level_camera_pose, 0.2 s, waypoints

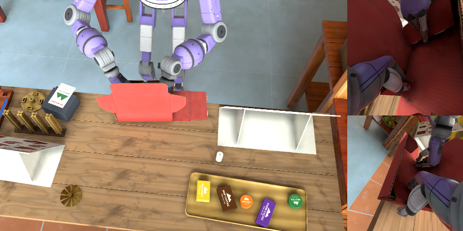R -258 1322 825, -26 93 -25, 92 17 -35, 41, tips 15 15 125, 15 100 125, 6 43 71, -10 40 66. L -73 1331 763, 20 95 -22, 71 1 70, 0, tips 14 -37 124, 17 -49 125, 7 -46 59, -10 -43 56. Base. Camera 2142, -1 88 48, 100 2 0
R435830456474593475592517465041t500500500i500500500m500500500r500500500 L482833441520595478571501570000t500500500i500500500m500500500r500500500 B500500500

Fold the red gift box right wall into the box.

R435832456473593475592517466042t500497500m500500503 L482837441520596480571500570000t504474489i505521489m500500503
